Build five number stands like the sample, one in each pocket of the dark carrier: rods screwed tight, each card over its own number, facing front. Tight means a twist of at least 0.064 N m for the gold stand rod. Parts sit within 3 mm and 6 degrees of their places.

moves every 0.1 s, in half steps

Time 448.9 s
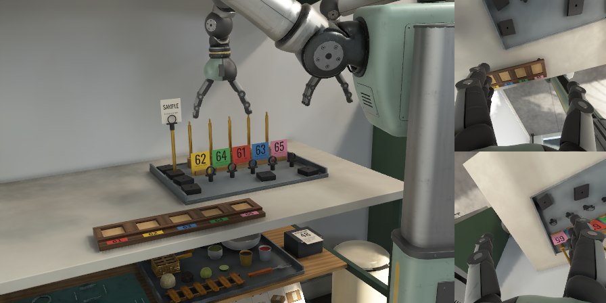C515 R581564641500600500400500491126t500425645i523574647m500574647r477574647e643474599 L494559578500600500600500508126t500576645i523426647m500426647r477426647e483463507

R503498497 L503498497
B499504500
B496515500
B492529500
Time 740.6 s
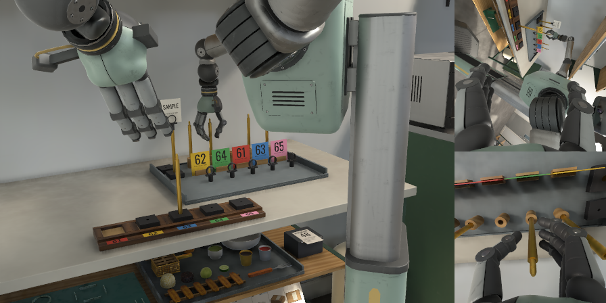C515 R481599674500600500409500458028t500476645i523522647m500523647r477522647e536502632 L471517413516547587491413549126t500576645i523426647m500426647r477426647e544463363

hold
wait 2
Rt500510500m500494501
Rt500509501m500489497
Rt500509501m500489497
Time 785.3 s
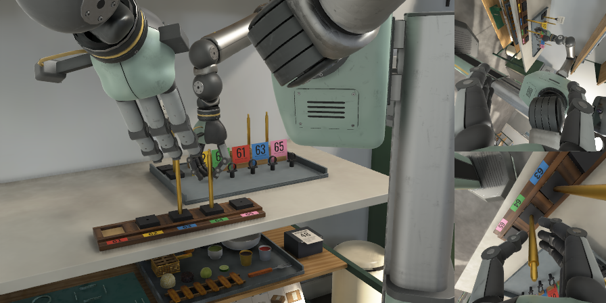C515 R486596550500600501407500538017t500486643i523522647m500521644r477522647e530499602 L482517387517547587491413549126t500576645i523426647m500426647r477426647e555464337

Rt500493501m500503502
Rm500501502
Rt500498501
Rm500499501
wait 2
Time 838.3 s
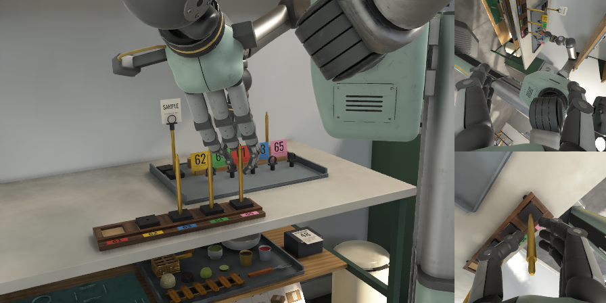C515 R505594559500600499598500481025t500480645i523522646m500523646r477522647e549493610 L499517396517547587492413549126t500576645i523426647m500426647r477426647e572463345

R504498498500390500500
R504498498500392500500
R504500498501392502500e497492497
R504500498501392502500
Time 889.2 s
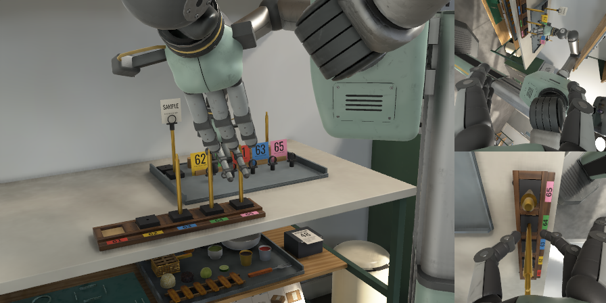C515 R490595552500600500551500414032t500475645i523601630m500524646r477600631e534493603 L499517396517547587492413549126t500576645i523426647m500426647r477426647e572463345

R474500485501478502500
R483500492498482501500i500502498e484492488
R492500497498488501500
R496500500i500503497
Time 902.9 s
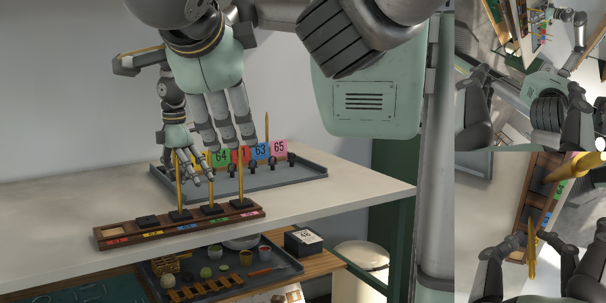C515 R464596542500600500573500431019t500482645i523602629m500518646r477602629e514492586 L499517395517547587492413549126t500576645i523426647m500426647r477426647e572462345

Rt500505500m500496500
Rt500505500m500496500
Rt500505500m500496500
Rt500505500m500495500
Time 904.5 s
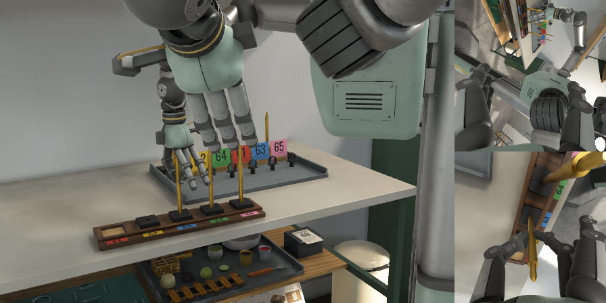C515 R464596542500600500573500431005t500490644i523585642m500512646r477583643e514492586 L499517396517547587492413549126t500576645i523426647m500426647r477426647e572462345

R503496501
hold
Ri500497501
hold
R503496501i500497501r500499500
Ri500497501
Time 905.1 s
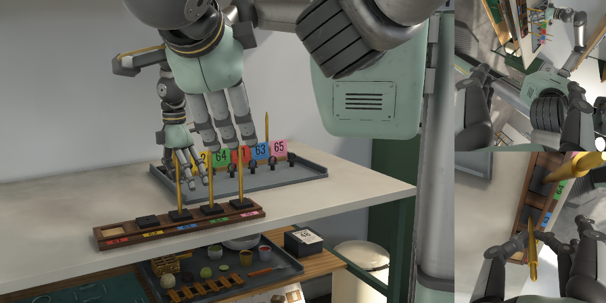C515 R464596542500600500573500431005t500490644i523579644m500512646r477579645e514492586 L499517396517547587492413549126t500576645i523426647m500426647r477426647e572462345

R503496501501506502500
R503496501501514502500r500499500
R503496501500524500500
R503496501500530500500
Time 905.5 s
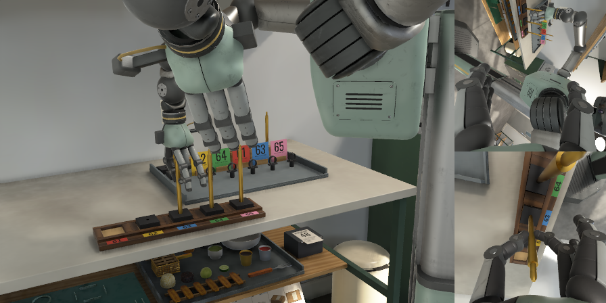C515 R465596542500600500563500423005t500490644i523577645m500512646r477578645e514493587 L499517395517547587492413549126t500576645i523426647m500426647r477426647e572462345

R503496501500534500500
R503498503501536502500e499500498
R502498504501532502500
R503498503500524500500
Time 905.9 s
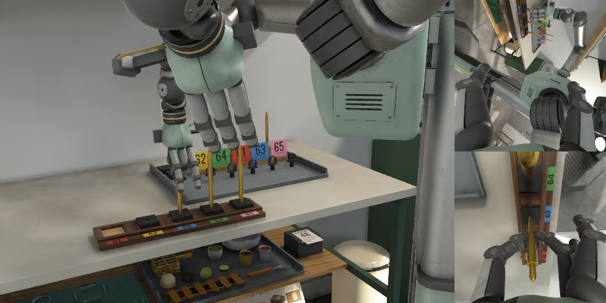C515 R465596542500600500543500410005t500490644i523577645m500512646r477578645e514493587 L499517395517547587492413549126t500576645i523426647m500426647r477426647e572462345

R503498503500514500500
R501498502500508500500
hold
hold
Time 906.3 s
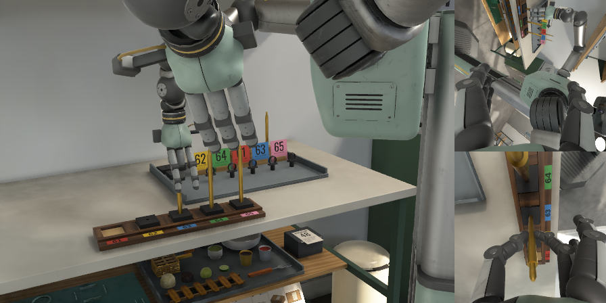C515 R464596542500600500539500408005t500490644i523577645m500512646r477578645e514494587 L499517395517547587492413549126t500576645i523426647m500426647r477426647e572462345

hold
hold
R503498501501510502500
R503498501501520502500
R503498501500524500500
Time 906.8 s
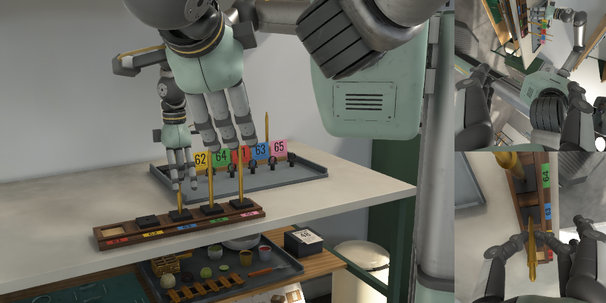C515 R464596542499600500530500405005t500490644i523577645m500512646r477578645e514494587 L499517395517547587492413549126t500576645i523426647m500426647r477426647e572462345

R503498501500524500500
R503498501500522500500
R505496502500518500500
R504496500500510500500
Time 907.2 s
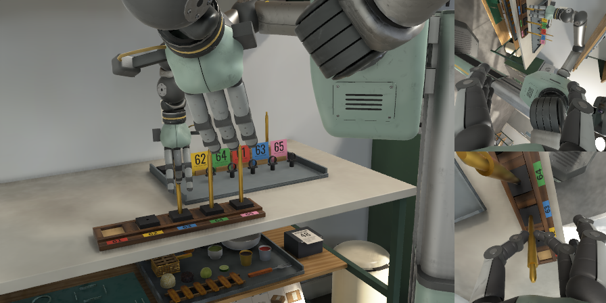C515 R465596542500600500516500401004t500490644i523577645m500512646r477578645e514495588 L499517395517547587492413549126t500576645i523426647m500426647r477426647e572462345

R503496501
R503496501501502502500
hold
hold
hold
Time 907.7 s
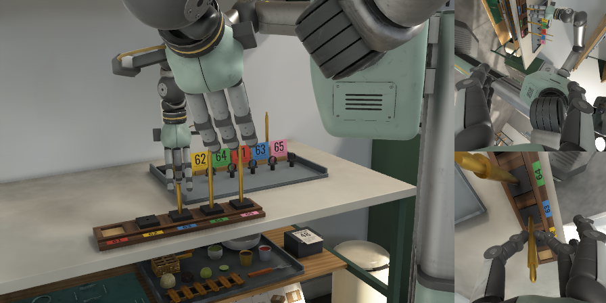C515 R465595542499600500516500401004t500490644i523577645m500512646r477578645e515496588 L499517395517547587492413549126t500576645i523426647m500426647r477426647e572462345

R501496502500510500500
R503496501500520500500e498490496
R503498501500518500500e498484495
R503498503500512500500t500522486m500468478r500499501
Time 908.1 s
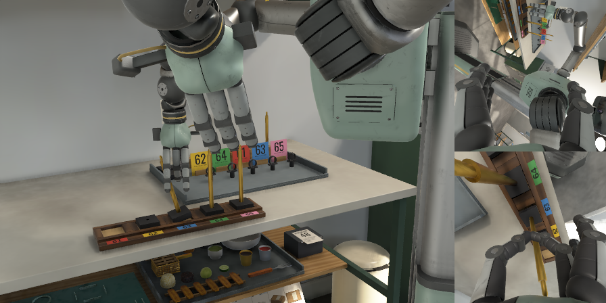C515 R465595542500600500506500400000t500494642i523577645m500505643r477578645e514494587 L499517396517547587492413549126t500576645i523426647m500426647r477426647e572463345

R503498501498512501500t500525484m500465474e499494498
R503500503500514500500t500496503i500525484m500506504r500524484
R503500503500510500500t500499503m500502504r500525484
R503502501500506500500t500500502m500501503
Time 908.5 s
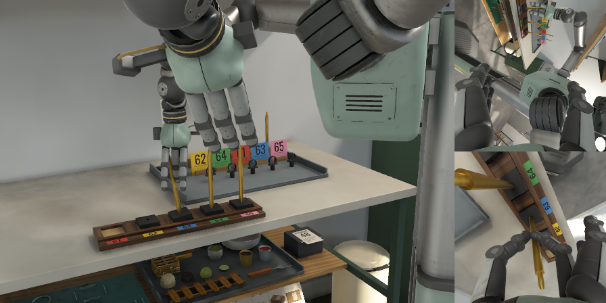C515 R465595542500600500497500400000t500492644i523595635m500508646r477595635e514493587 L499517396517547587492413549126t500576645i523426647m500426647r477426647e572463345

R503500501t500502501m500497501
Rt500508497i500501499m500489495r500500499
Rt500520489i500496503m500471483r500497503
Rt500530480i500494505m500458467r500494505
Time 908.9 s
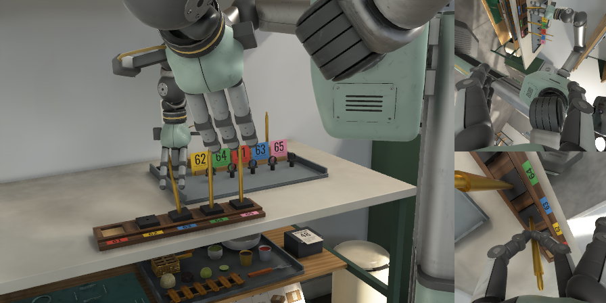C515 R465595542500600500496500400000t500494645i523601630m500506646r477601631e514493587 L499517395517547587492413549126t500576645i523426647m500426647r477426647e572463345

Rt500530479i500494505m500457465r500494505
Ri500494505m500458466r500494505
Ri500493505r500494505
Ri500493504r500493505
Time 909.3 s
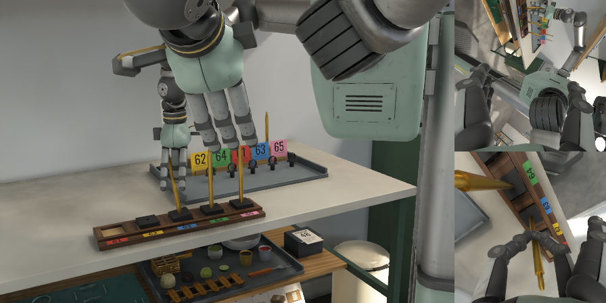C515 R465595542500600500496500400000t500495644i523593637m500506646r477594636e514493587 L499517395517547587492413549126t500576645i523426647m500426647r477426647e572463345

Ri500493504
R503500501i500493504
Ri500493504r500497502
Ri500494503r500497502
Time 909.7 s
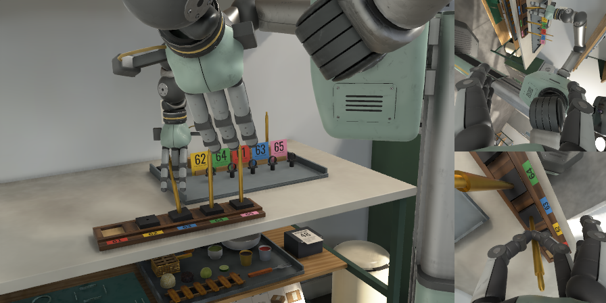C515 R465596542500600500496500400000t500495644i523585642m500506646r477589640e514493587 L499517395517547587492413549126t500576645i523426647m500426647r477426647e572463345

Ri500494503r500497502
Ri500495503
Rt500524484i500499501m500462471r500501499
Rt500508494i500510495m500481488r500507495
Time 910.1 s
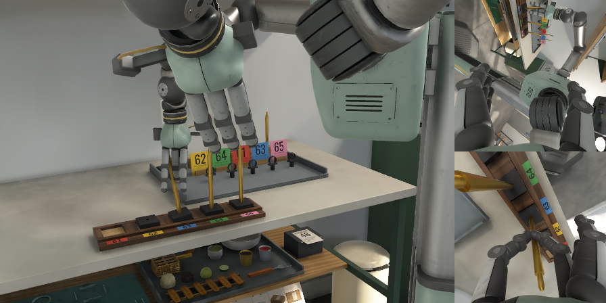C515 R465596542500600500496500400000t500495644i523579645m500506646r477586642e514493587 L499517395517547587492413549126t500576645i523426647m500426647r477426647e572463345

Rt500487500i500517490m500508499r500514489
Rt500480501i500517490m500518501r500514490
Ri500513491r500510492
Ri500509493m500515502
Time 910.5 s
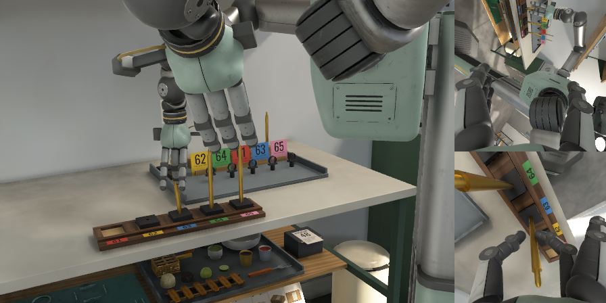C515 R465596542500600500496500400020t500480644i523598634m500518646r477600631e514493587 L499517396517547587492413549126t500576645i523426647m500426647r477426647e572463345

hold
Rm500502500
Rr500501499
Ri500502498
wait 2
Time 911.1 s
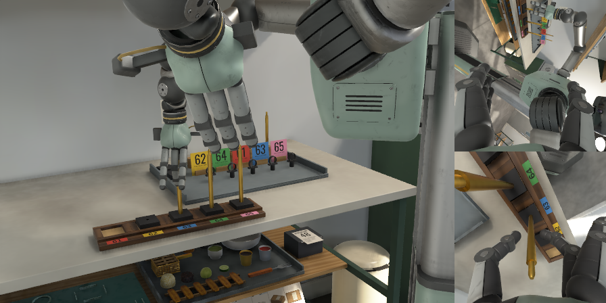C515 R465596542500600500496500400032t500475645i523601631m500524647r477603629e514493587 L499517395517547587492413549126t500576645i523426647m500426647r477426647e572463345

R503500501500494500500
R503500501500486500500
R503498501500472500500
R505498502500460500500
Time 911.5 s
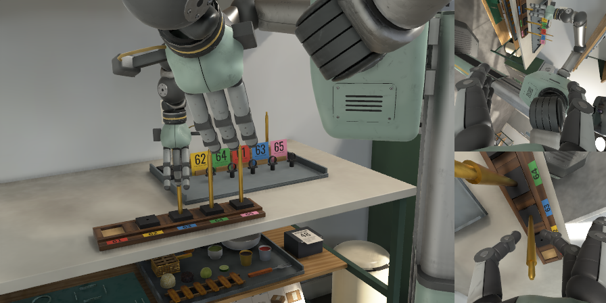C515 R465596542500600500511500401032t500475645i523601631m500524647r477603629e514493587 L499517395517547587492413549126t500576645i523426647m500426647r477426647e572463345

R511498504498450501500
R521498508498450501500
R540498517501466502500
R560498526501486502500e537490534
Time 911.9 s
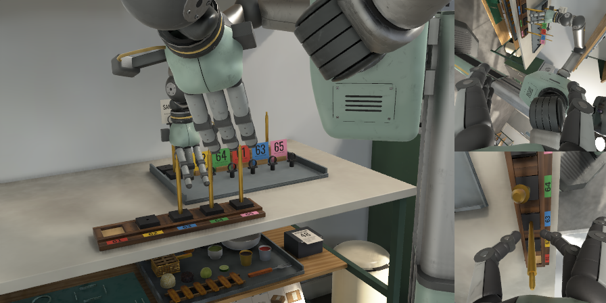C515 R471596544499600500540501408032t500475645i523601631m500524647r477603629e517491590 L499517395517547587492413549126t500576645i523426647m500426647r477426647e572463345

R569498528500496500500
R570498530500498500500
R569500528500498500500
R568502529499498498500
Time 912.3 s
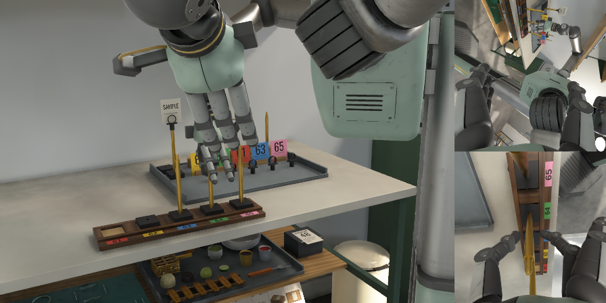C515 R486596550499600500541500409032t500475645i523601631m500524647r477603629e528491599 L499517396517547587492413549126t500576645i523426647m500426647r477426647e572462345

R568502529499498498500
R568500529500498500500
R564500526500498500500e554498529
R557500525500498500500
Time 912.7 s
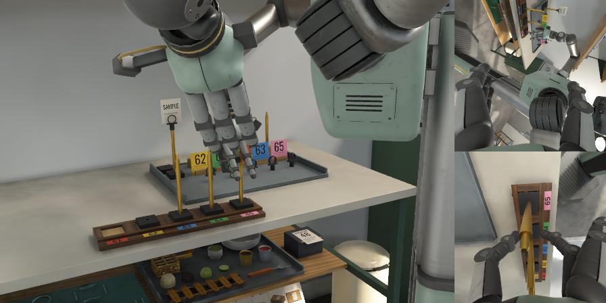C515 R499596556499600500543500410032t500475645i523601631m500524647r477603629e540491606 L499517396517547587492413549126t500576645i523426647m500426647r477426647e572463345

R546500521500498500500
R536498517500496500500
R523498512
R514498507
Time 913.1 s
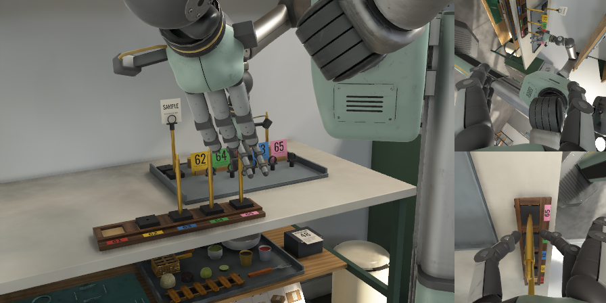C515 R506596559499600500545500411032t500475645i523601631m500524647r477603629e549492610 L499517396517547587492413549126t500576645i523426647m500426647r477426647e572463345

R508498503
hold
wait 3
R501500502
hold
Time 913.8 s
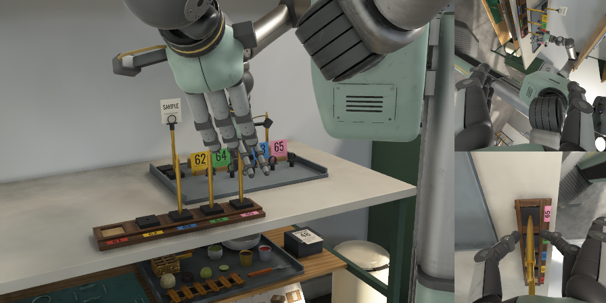C515 R506596560499600500545500411032t500475645i523601631m500524647r477603629e549492610 L499517396517547587492413549126t500576645i523426647m500426647r477426647e572463345

R501500502
hold
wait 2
Rt500503500i500502498m500496500
Rt500505500m500495500
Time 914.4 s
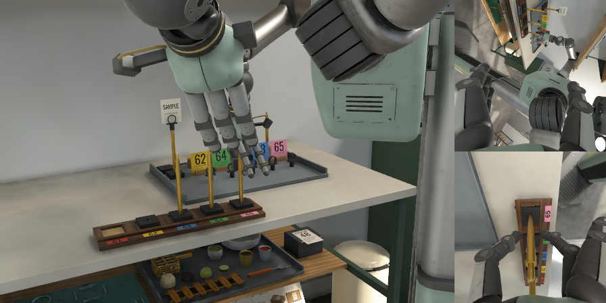C515 R506596560499600500545500411029t500476645i523600631m500523647r477603629e549492610 L499517396517547587492413549126t500576645i523426647m500426647r477426647e572463345

Rm500495500
Rt500505500m500495500
Rt500505500m500495500
Rt500505500m500495500
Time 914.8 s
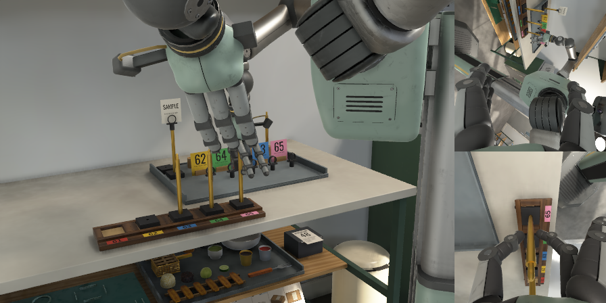C515 R506596560499600500545500411018t500481645i523600631m500517647r477603629e549492610 L499517396517547587492413549126t500576645i523426647m500426647r477426647e572463345

Rt500505500m500495500
Rt500505500m500495500
Rt500505500m500495500
Rt500505500m500499500
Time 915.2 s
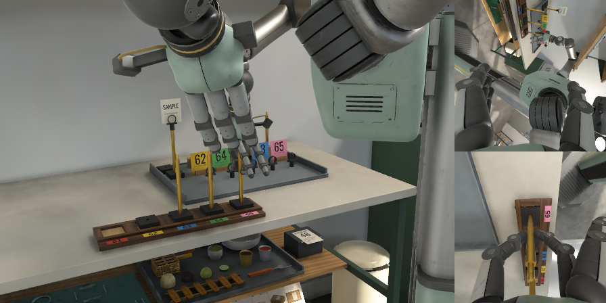C515 R506596560499600500545500411009t500486645i523600631m500513647r477603629e549492610 L499517396517547587492413549126t500576645i523426647m500426647r477426647e572463345

Rt500505498m500491496r500499501
Rt500516492i500499500m500473486r500495504
Rt500526484i500497503m500459472r500494505
Rt500529481i500494504m500456467r500494505
Rt500529482i500495504m500456467r500494505
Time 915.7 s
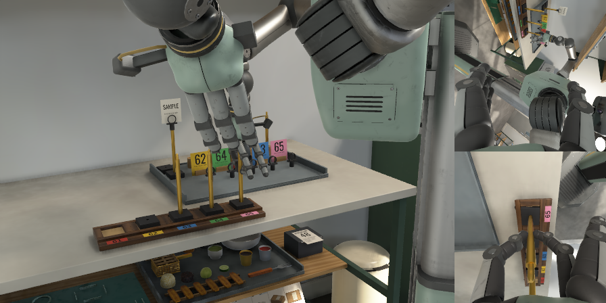C515 R506596560499600500545500411005t500489644i523596635m500511646r477597633e549492610 L499517396517547587492413549126t500576645i523426647m500426647r477426647e572463345

Ri500494504r500494505
Ri500493504r500493505
Rr500493504
Ri500494504r500494504
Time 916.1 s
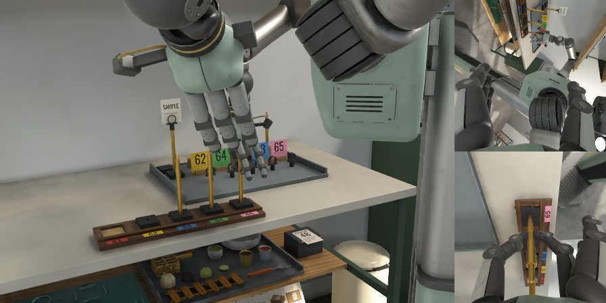C515 R506596560499600500545500411005t500489644i523587640m500511646r477589639e549492610 L499517396517547587492413549126t500576645i523426647m500426647r477426647e572463345

Ri500493504r500494504
Rr500494503
Ri500497501r500497501
Ri500498501r500499500
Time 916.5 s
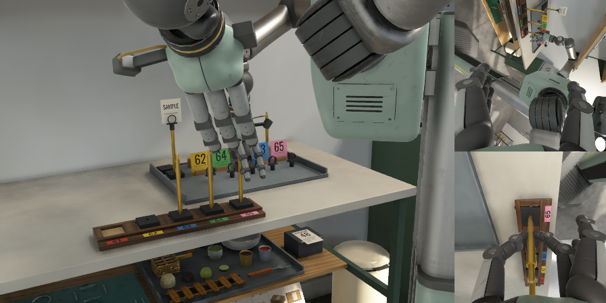C515 R506596560499600499545500411005t500489644i523581644m500511646r477583643e549492610 L499517396517547587492413549126t500576645i523426647m500426647r477426647e572463345

R502496499i500497501r500497501
Rr500495502
hold
hold
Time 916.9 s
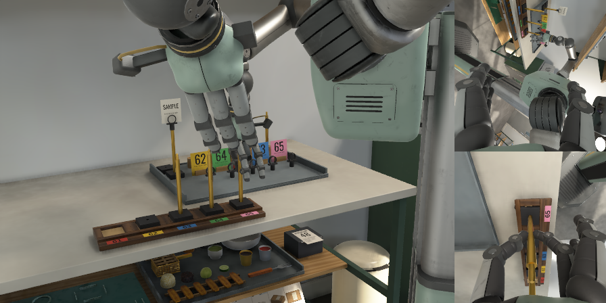C515 R506596560499600499545500411005t500489644i523578645m500511646r477579645e549492610 L499517396517547587492413549126t500576645i523426647m500426647r477426647e572463345

R502496499500508500500
R502496499500516500500
R503496501500520500500
R503496501500522500500
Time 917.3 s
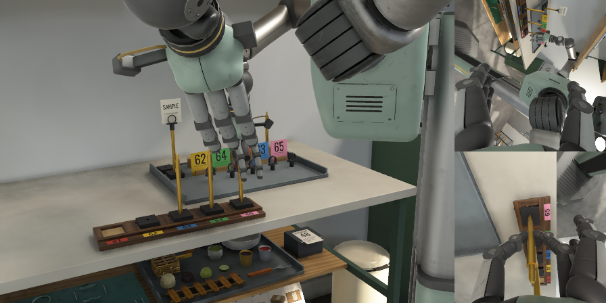C515 R506596560499600499534499406005t500489644i523578645m500511646r477578645e549492610 L499517396517547587492413549126t500576645i523426647m500426647r477426647e572463345

R503496501500516500500
hold
R503496501503502501500
hold
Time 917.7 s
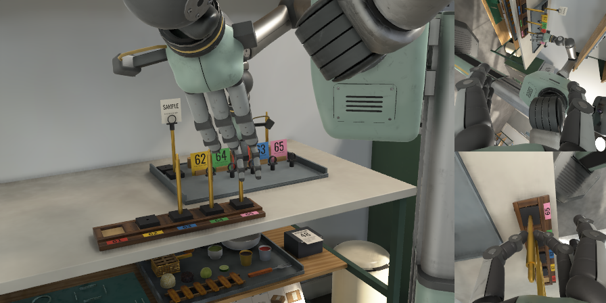C515 R506596560499600500529500404005t500489644i523578645m500511646r477578645e549493610 L499517396517547587492413549126t500576645i523426647m500426647r477426647e572463345

R502496499500502500500
hold
hold
hold
R503498501501506502500
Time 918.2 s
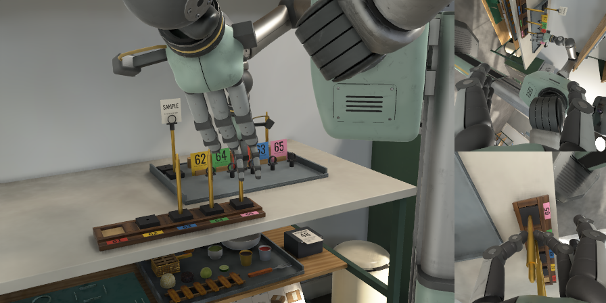C515 R506596560500600500529500404005t500489644i523578645m500511646r477578645e549493610 L499517396517547587492413549126t500576645i523426647m500426647r477426647e572463345

R503498501501514502500
R503498501500520500500
R503498501500520500500
R503498501500514500500
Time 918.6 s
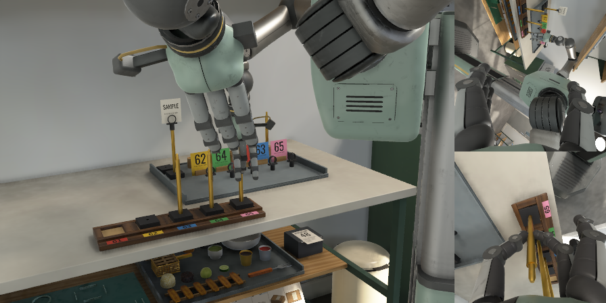C515 R506596560499600500517500401005t500489644i523578645m500511646r477578645e550493610 L499517396517547587492413549126t500576645i523426647m500426647r477426647e572463345

R503498501500508500500
hold
hold
hold
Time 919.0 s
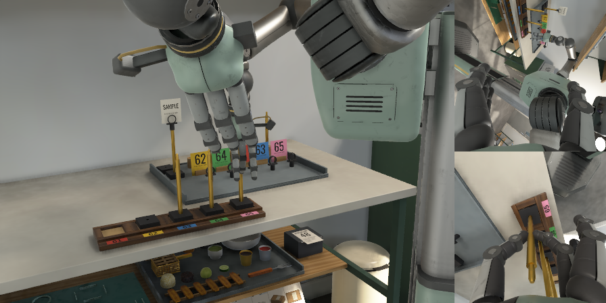C515 R506596560500600500514500401004t500489644i523578645m500511646r477578645e550493610 L499517396517547587492413549126t500576645i523426647m500426647r477426647e572463345

R502498499501508502500e494492496
R503498501501516502500
R503498501500520500500
R503498501500520500500
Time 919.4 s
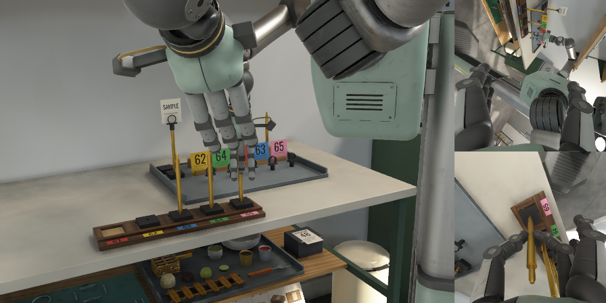C515 R506596560499600500503500400004t500489644i523578645m500511646r477578645e549492610 L499517396517547587492413549126t500576645i523426647m500426647r477426647e572462345

R503498501500514500500
Rt500526484i500499500m500460471r500499501
R503498501502502499500t500521489i500498501m500466479r500498501
Rt500524487i500499500m500462475r500499501
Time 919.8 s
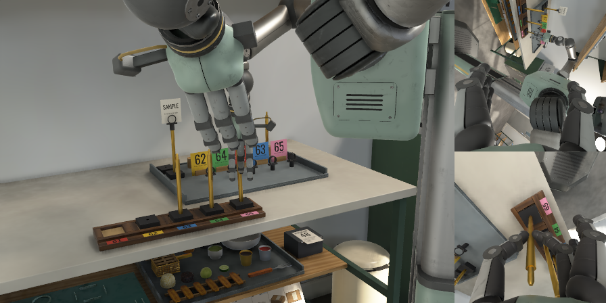C515 R506596560500600500498500400003t500489644i523577645m500510646r477577645e549493610 L499517396517547587492413549126t500576645i523426647m500426647r477426647e572462345

Rt500526484m500459470
Rt500528483i500501500m500457468
Rm500458468
Rm500465472
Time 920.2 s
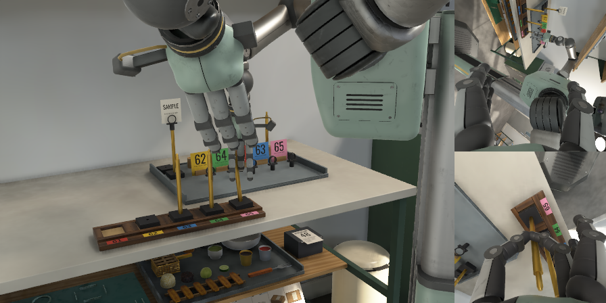C515 R506596560500600500498500400000t500493642i523578645m500503643r477577646e549492610 L499517396517547587492413549126t500576645i523426647m500426647r477426647e572462345

R500498500r500500499
Rt500497503i500525484m500503504r500525483
Rt500499503m500502504
Rm500500502
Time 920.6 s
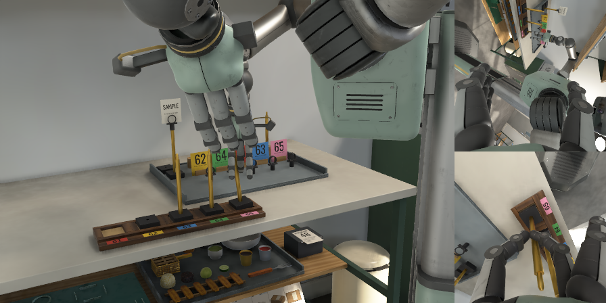C515 R506595560500600500498500400000t500490645i523599633m500506647r477598633e549492610 L499517396517547587492413549126t500576645i523426647m500426647r477426647e572462345

Rt500503501r500508494
Rt500509496i500501499m500486493r500501499
Rt500516492i500498501m500476487r500499502
Rt500509494i500499501m500485491r500499501
Rt500494499i500501499m500503498r500501500
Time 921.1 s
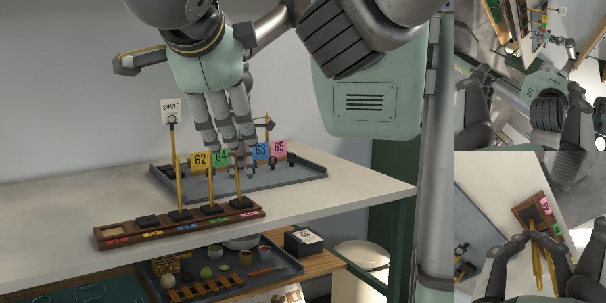C515 R506595560500600500498500400000t500492644i523601631m500504646r477601630e549492610 L499517396517547587492413549126t500576645i523426647m500426647r477426647e572462345

Rt500484500i500502498m500517500r500501499
Rt500483501m500519501
Rt500487501i500503497m500518502
Ri500502498m500511501
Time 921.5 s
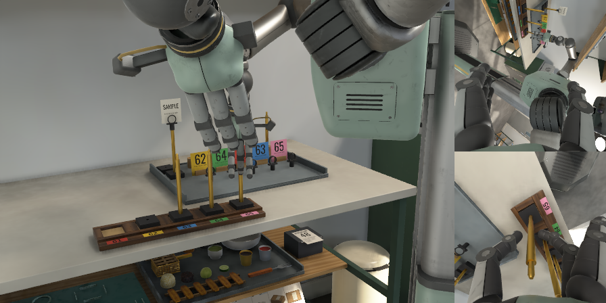C515 R506595560500600500498500400029t500476645i523599632m500523646r477602629e549492610 L499517396517547587492413549126t500576645i523426647m500426647r477426647e572462345

Rm500504500
Rm500500501
Rm500498500
Ri500503498
hold
Ri500504496
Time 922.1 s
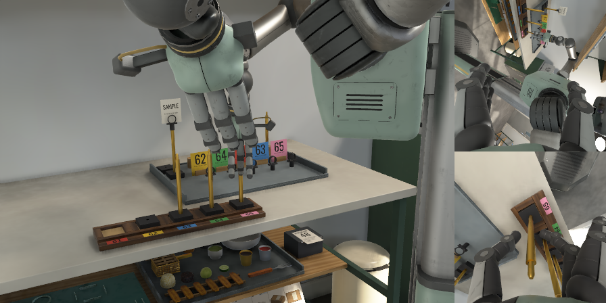C515 R506595560500600500498500400032t500475645i523600632m500524647r477602629e549492610 L499517396517547587492413549126t500576645i523426647m500426647r477426647e572462345

Ri500503497
hold
hold
R503500501
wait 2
R502500499
Rt500494502i500497503m500506502r500497503
